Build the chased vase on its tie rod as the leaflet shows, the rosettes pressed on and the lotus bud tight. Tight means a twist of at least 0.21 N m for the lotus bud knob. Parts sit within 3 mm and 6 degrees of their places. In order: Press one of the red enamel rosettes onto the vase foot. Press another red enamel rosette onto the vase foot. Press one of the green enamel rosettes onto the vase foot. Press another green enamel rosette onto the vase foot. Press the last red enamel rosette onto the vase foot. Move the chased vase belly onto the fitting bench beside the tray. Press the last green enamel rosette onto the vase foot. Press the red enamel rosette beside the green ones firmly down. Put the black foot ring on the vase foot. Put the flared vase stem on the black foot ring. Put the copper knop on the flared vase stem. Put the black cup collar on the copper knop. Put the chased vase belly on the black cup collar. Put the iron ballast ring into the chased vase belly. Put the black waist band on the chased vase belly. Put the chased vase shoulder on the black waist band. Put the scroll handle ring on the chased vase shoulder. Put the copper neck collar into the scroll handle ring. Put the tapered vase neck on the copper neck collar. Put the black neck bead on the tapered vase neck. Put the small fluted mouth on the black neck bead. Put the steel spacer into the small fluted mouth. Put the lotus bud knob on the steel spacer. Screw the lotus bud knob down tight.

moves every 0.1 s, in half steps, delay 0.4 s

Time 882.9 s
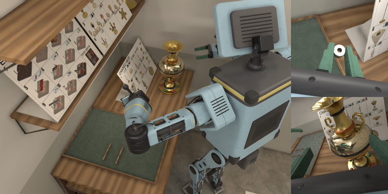C547 R579734565403525503509520598109e696759542 L468758492455565561581500559021e492701384

R499492498499502496500 L560452532500532500500
R497488497499502493500 L559454534500532500500
R496486498499502490500 L557456532500530500500
R496480498499502490500 L557456535500530500500
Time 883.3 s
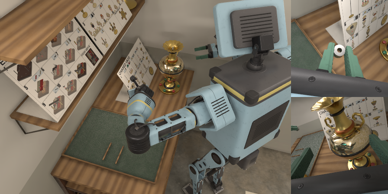C547 R579734565403526503509520598109e695759543 L484746499473565571593500536021e492699384

R496478495498504489500 L554458535500530500500e485520537
R496478495499504487500 L553458536500530500500
R495478497499504487500 L549456537502530499500
R496478498498504486500 L548456540502532499500
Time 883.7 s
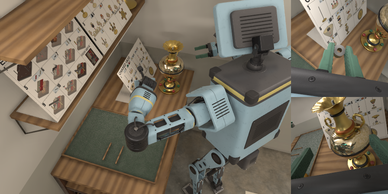C547 R578731565405531505511520597109e692756546 L497736506489565575599500514021e490703389

R496478498498504486500 L548454543500532500500
R495478497499504487500 L547456547500530500500
R496478498499504487500 L545458548500530500500
R497476497498504486500 L545462551500530500500
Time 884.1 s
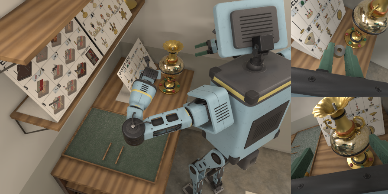C547 R577726564409540507516520597109e687751552 L508727514507565576600500491021e486708401

R496476495498504486500 L546466555500530500500
R496478495499502487500 L545476557500530500500
R496478495498502489500 L544484560500528500500
R497480497498504489500 L543492564502524499500
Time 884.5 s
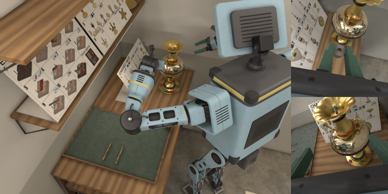C547 R577721563414549510521518596109e681745557 L519717524525565572595500467021e484712419

R497482497499504490500 L542498569502518499500e517500583
R499488498499502493500 L541502573500514500500
R500492497499500496500 L539504578501514502500
L539508580501514502500
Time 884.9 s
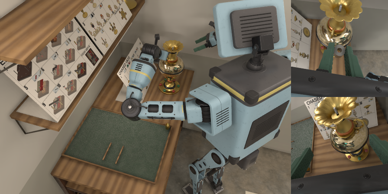C547 R576717562419558511525518595109e675738561 L528713537540565564585500447021e486714440

L536514580500512500500
L530518570500508500500
L521520554502504499500
L513520536503502500500
